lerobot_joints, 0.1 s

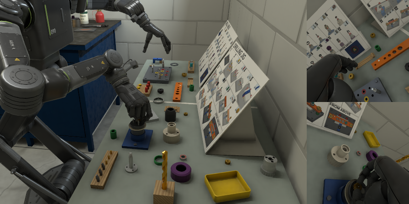R joints 55 49 -77 119 23 -95 95, 442 -238 871, 4 -6 -100, 87 -49 7, 3, tips 17 34 106, 18 59 108, 6 45 63, -10 43 56, -22 42 51. L joints 73 70 -78 127 50 -70 62, 429 271 972, 0 0 -100, -100 0 0, 96, tips 15 12 123, 21 -106 124, 4 -106 125, -13 -107 122, -28 -104 102. Torso joints 327. Base. Camera 602 -972 1334, -13 88 -46, 99 15 -1
{"right_j1.pos": 55.1, "right_j2.pos": 49.5, "right_j3.pos": -76.5, "right_j4.pos": 119.3, "right_j5.pos": 22.6, "right_j6.pos": -94.9, "right_j7.pos": 95.3, "right_grip.pos": 3, "right_thumb_x.pos": 17.3, "right_thumb_y.pos": 33.8, "right_thumb_z.pos": 105.9, "right_index_x.pos": 18.3, "right_index_y.pos": 58.5, "right_index_z.pos": 107.6, "right_middle_x.pos": 6.3, "right_middle_y.pos": 44.6, "right_middle_z.pos": 62.7, "right_ring_x.pos": -9.9, "right_ring_y.pos": 43.3, "right_ring_z.pos": 55.8, "right_little_x.pos": -22.0, "right_little_y.pos": 41.6, "right_little_z.pos": 50.6, "left_j1.pos": 73.0, "left_j2.pos": 70.5, "left_j3.pos": -77.8, "left_j4.pos": 127.1, "left_j5.pos": 50.3, "left_j6.pos": -70.1, "left_j7.pos": 61.8, "left_grip.pos": 100, "left_thumb_x.pos": 15.1, "left_thumb_y.pos": 12.0, "left_thumb_z.pos": 123.1, "left_index_x.pos": 21.1, "left_index_y.pos": -105.7, "left_index_z.pos": 124.2, "left_middle_x.pos": 4.0, "left_middle_y.pos": -106.2, "left_middle_z.pos": 125.3, "left_ring_x.pos": -12.5, "left_ring_y.pos": -106.9, "left_ring_z.pos": 121.5, "left_little_x.pos": -28.1, "left_little_y.pos": -104.4, "left_little_z.pos": 102.2, "t1.pos": 326.6, "forward.pos": 0.0, "left.pos": 0.0, "turn_left.pos": 0.0}

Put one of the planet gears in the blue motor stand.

{"right_j1.pos": 55.3, "right_j2.pos": 49.5, "right_j3.pos": -76.2, "right_j4.pos": 119.6, "right_j5.pos": 22.8, "right_j6.pos": -95.3, "right_j7.pos": 95.1, "right_grip.pos": 0, "right_thumb_x.pos": 18.2, "right_thumb_y.pos": 37.5, "right_thumb_z.pos": 103.4, "right_index_x.pos": 19.3, "right_index_y.pos": 51.5, "right_index_z.pos": 103.8, "right_middle_x.pos": 6.3, "right_middle_y.pos": 44.7, "right_middle_z.pos": 62.6, "right_ring_x.pos": -10.0, "right_ring_y.pos": 43.1, "right_ring_z.pos": 55.7, "right_little_x.pos": -21.7, "right_little_y.pos": 41.6, "right_little_z.pos": 50.5, "left_j1.pos": 73.0, "left_j2.pos": 70.5, "left_j3.pos": -77.8, "left_j4.pos": 127.1, "left_j5.pos": 50.3, "left_j6.pos": -70.1, "left_j7.pos": 61.8, "left_grip.pos": 100, "left_thumb_x.pos": 15.0, "left_thumb_y.pos": 12.0, "left_thumb_z.pos": 123.1, "left_index_x.pos": 21.1, "left_index_y.pos": -105.6, "left_index_z.pos": 124.2, "left_middle_x.pos": 4.0, "left_middle_y.pos": -106.2, "left_middle_z.pos": 125.3, "left_ring_x.pos": -12.6, "left_ring_y.pos": -106.9, "left_ring_z.pos": 121.5, "left_little_x.pos": -28.1, "left_little_y.pos": -104.3, "left_little_z.pos": 102.2, "t1.pos": 326.6, "forward.pos": 0.0, "left.pos": 0.0, "turn_left.pos": 0.0}
